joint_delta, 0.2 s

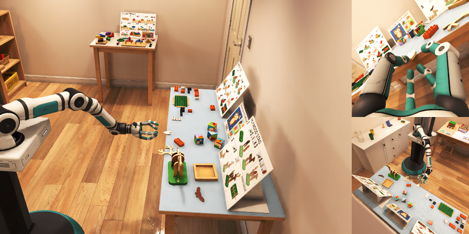R joints -54 89 56 -120 71 -30, 673 497 14, 100 -2 0, 0 0 -100, 26, tips 0 -18 146, 48 -16 147, 13 19 147, -13 19 147, -48 -16 147. Torso joints 644. Base. Camera 793 -1008 1048, 0 85 -52, 100 3 5

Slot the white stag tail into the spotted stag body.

R509518465497487488501i500500500m500500500r500500500l499500500 B500500500
